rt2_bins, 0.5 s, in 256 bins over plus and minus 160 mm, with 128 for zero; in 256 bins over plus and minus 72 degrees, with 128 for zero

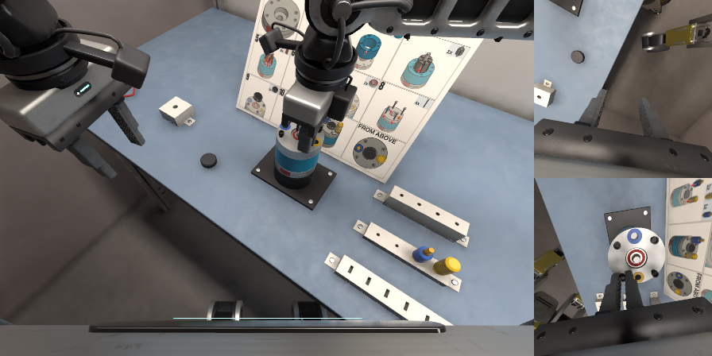R 373 -66 149, 0 0 -100, 86 -51 0, 9. L 313 199 195, 0 0 -100, -93 36 0, 50. Base. Head 0 57. Camera 110 0 447, 54 0 -84, 0 -100 0

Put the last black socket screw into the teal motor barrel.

0 128 128 126 128 128 128 255 128 128 128 128 128 128 139 128 128 128 128 128
